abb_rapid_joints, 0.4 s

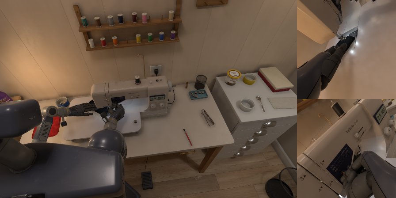R joints 24 -17 -36 117 -57 -34 128, 499 -171 928, 90 36 -24, 37 -93 0, 0, tips 21 44 80, 18 45 123, 6 43 74, -10 40 66, -22 38 60. L joints 22 24 -36 91 44 -75 -44, 502 52 817, 12 -10 -99, -48 87 -14, 29, tips 56 -104 74, 27 -143 97, 4 -153 102, -18 -145 98, -40 -123 85. Torso joints 543. Base. Camera -172 -343 1749, 64 -5 -77, -12 -99 -4
T_ROB_R: MoveAbsJ [24.5,-17.1,-36.1,116.5,-56.8,-33.8,127.8], vmax, fine, tool0;
T_ROB_R: g_MoveTo 0.0;
T_ROB_R: Set_thumb [21.1,44.0,80.2];
T_ROB_R: Set_index [17.8,44.7,123.5];
T_ROB_R: Set_middle [6.0,43.4,74.3];
T_ROB_R: Set_ring [-9.8,40.1,66.3];
T_ROB_R: Set_little [-21.9,38.4,59.8];
T_ROB_L: MoveAbsJ [22.2,24.1,-36.0,91.4,43.7,-75.1,-43.7], vmax, fine, tool0;
T_ROB_L: g_MoveTo 29.2;
T_ROB_L: Set_thumb [55.7,-104.0,74.2];
T_ROB_L: Set_index [26.7,-143.1,97.0];
T_ROB_L: Set_middle [4.4,-153.3,102.0];
T_ROB_L: Set_ring [-17.5,-145.0,97.5];
T_ROB_L: Set_little [-39.7,-122.6,85.2];
Set_torso [542.8];
Set_base [0.0,0.0,0.0];

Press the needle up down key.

T_ROB_R: MoveAbsJ [24.2,-19.7,-35.2,117.8,-58.1,-32.1,128.1], vmax, fine, tool0;
T_ROB_R: Set_thumb [21.5,44.4,79.7];
T_ROB_R: Set_index [16.8,49.7,125.5];
T_ROB_R: Set_middle [6.1,43.4,74.2];
T_ROB_R: Set_ring [-9.5,39.8,66.8];
T_ROB_R: Set_little [-21.8,38.6,59.3];
T_ROB_L: MoveAbsJ [22.0,30.4,-35.0,82.9,52.2,-77.7,-53.5], vmax, fine, tool0;
T_ROB_L: g_MoveTo 28.9;
T_ROB_L: Set_thumb [55.8,-104.2,74.3];
T_ROB_L: Set_index [27.0,-143.5,96.7];
T_ROB_L: Set_middle [4.4,-153.1,102.2];
T_ROB_L: Set_ring [-17.7,-144.6,97.9];
T_ROB_L: Set_little [-39.7,-122.5,85.3];
Set_base [0.1,0.1,0.0];
